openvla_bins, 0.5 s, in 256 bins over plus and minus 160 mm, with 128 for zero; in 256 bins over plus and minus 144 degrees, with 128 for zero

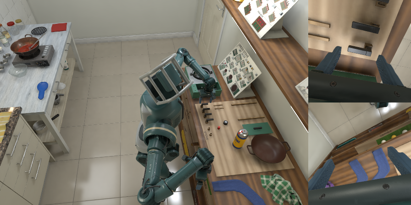R 225 374 1122, 1 66 75, 16 -74 65, 110. L 405 -8 1747, 2 66 75, -100 8 -5, 73. Base. Camera 1390, -1 -66 -75

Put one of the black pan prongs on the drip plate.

128 128 128 128 128 128 255 128 142 145 128 128 128 147 128 128 128
